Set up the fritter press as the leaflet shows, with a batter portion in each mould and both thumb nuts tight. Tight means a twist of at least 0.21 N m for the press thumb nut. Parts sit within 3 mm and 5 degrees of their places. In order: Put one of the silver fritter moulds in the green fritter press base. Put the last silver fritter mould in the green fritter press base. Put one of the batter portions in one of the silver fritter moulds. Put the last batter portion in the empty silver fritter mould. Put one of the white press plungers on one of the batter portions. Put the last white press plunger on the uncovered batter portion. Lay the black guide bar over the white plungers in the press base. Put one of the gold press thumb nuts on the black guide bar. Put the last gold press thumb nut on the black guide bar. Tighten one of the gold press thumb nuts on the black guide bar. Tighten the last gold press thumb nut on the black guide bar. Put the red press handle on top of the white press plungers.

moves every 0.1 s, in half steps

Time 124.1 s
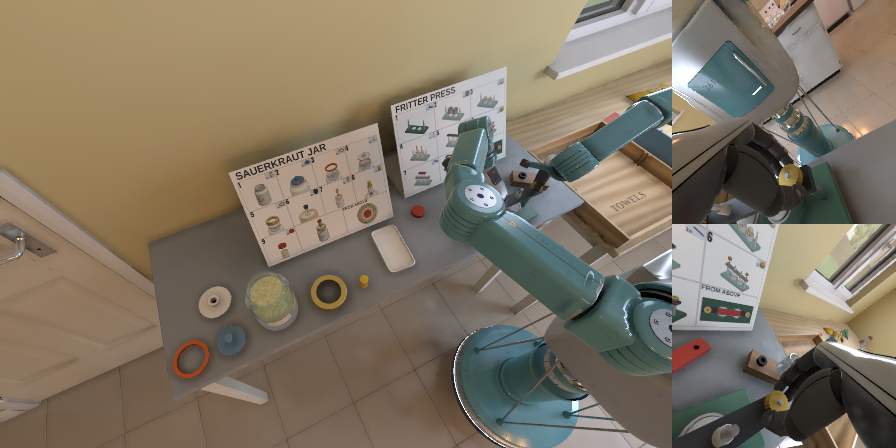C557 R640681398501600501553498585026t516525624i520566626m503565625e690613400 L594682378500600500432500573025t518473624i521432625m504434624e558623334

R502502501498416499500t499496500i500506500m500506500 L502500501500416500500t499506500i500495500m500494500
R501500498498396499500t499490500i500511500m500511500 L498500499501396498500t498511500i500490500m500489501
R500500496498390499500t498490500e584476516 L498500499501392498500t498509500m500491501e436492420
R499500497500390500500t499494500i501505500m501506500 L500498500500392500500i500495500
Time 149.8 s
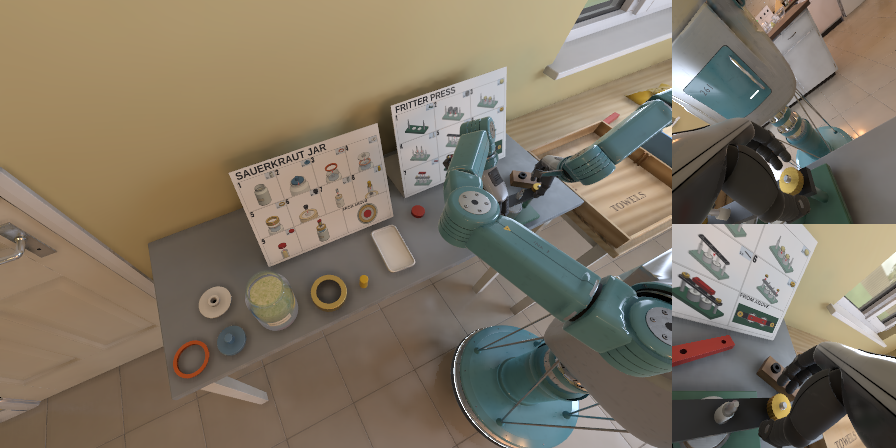C557 R639682398500600500528500596046t515516624i521577625m504578625e695612402 L594682377500600499438501579046t515484625i521423625m504423626e558627334

hold
hold
R500478500t500499500i500501500m500501500 L500480500
R496460503500498500500 L499460497502498501500e496474498
R485462508500486500500 L490456493502488501500
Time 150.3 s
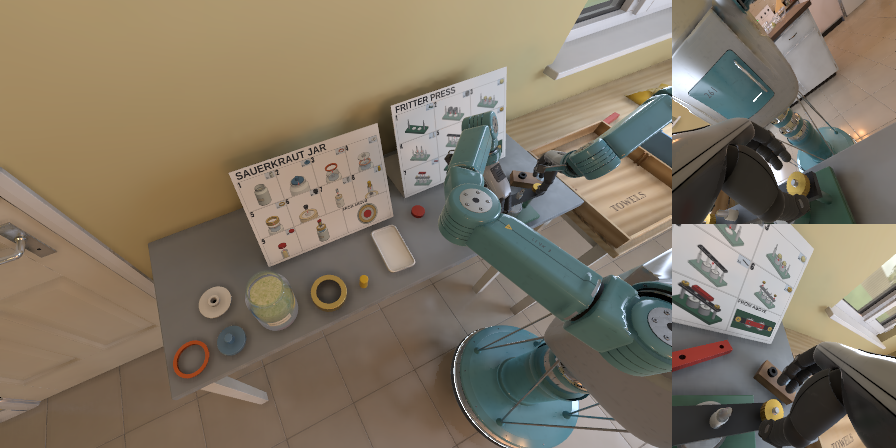C557 R638676398500600500527500596047t515516624i521578625m504578625e696609401 L594677377500600500437500578045t515483625i521423625m504423626e558625334

R476478512500472500500 L479466485500476500500
R468492517500464500500 L468478479498468499500
R467496521500462500500 L465482480500466500500
R468498522502462501500 L466484478500464500500
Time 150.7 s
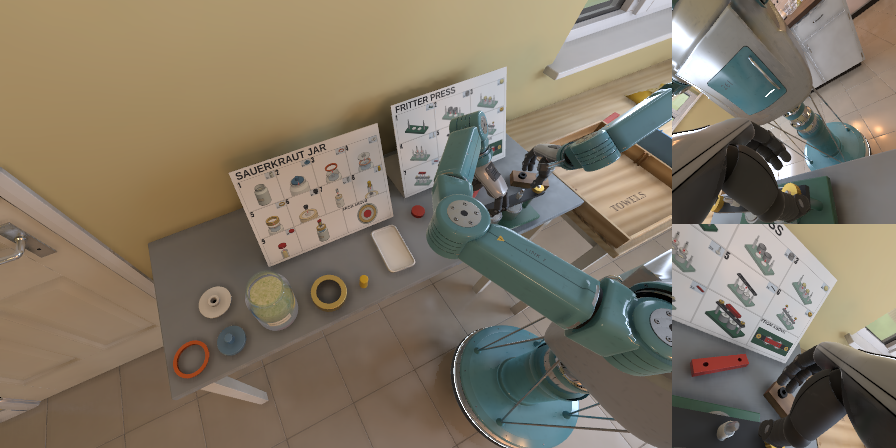C557 R632675402500600500501500600048t515516624i521578625m504578625e697607401 L588672372500600500421500561045t515483625i521423625m504423626e550622326

R468498519501462503500e509492500 L465484477500464500500
R466502518500462500500e506498501 L465486477500464500500
R465504520500462500500e512502504 L466486478500464500500
R465504520499462502500 L466486478500464500500e470488444
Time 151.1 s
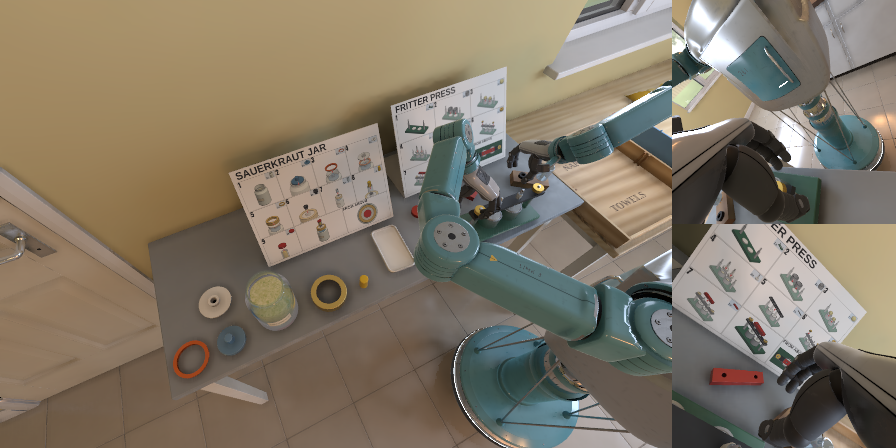C557 R625675406500600500473500596048t515516624i521578625m504578625e699607402 L580669368500600500407500538045t515483625i521423625m504423626e542621314

R464502522499462502500 L466486478500464500500
R465506520500462500500 L467486476500464500500
R468512519502462501500 L467488476500464500500
R468516519501462503500 L466486478500464500500
